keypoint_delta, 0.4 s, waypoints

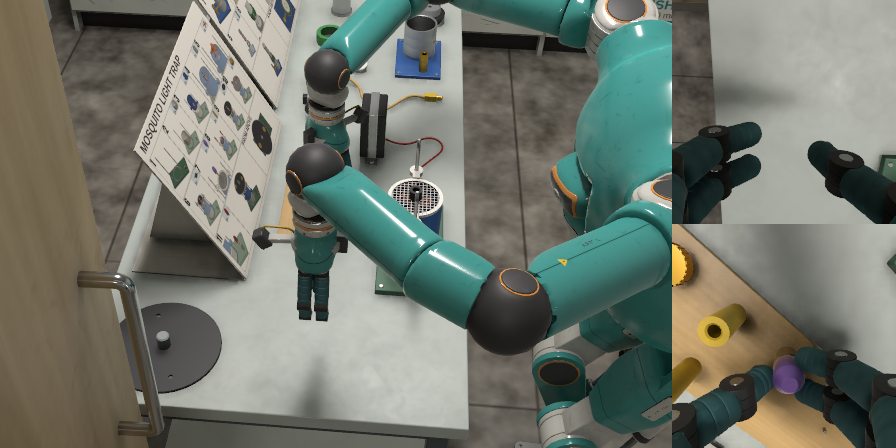R -8 1097 1246, 0 100 0, 64 0 -76, 11, tips 0 -14 145, 12 15 146, -12 14 146. L -19 987 874, 0 100 0, 9 0 100, 29, tips 0 24 146, 12 -22 147, -12 -22 146. Base. Camera 1140, 1 69 72, 100 -1 0

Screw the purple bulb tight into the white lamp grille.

R507452493505499489495499511t500508496i500494498m500493497 L500500500500500495500500504t500500500i500500500m500499500 B500500500
